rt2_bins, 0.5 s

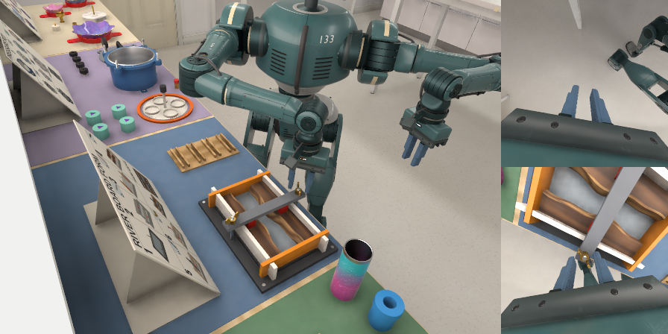R 433 59 104, 0 0 -100, -8 -100 0, 33. L 322 329 170, 0 0 -100, -82 -58 0, 22. Base. Camera 1130 55 733, -75 -14 -65, -22 97 5

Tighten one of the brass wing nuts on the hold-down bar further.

0 128 128 120 128 128 128 178 128 128 128 128 128 128 203 128 128 128
